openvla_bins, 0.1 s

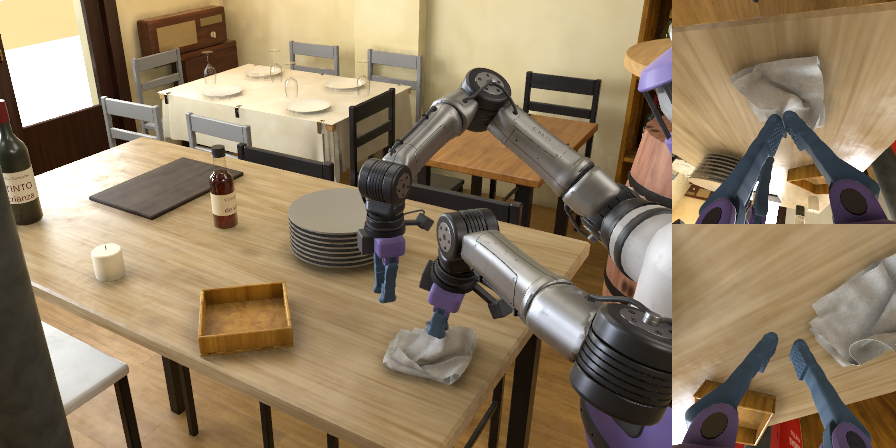R 87 117 1213, 3 90 44, 24 42 -87, 17. L 164 164 1097, -9 72 69, -40 61 -68, 1. Camera 711, -3 -90 -44

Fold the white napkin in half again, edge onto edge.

135 135 119 129 149 139 44 129 131 123 133 127 129 8
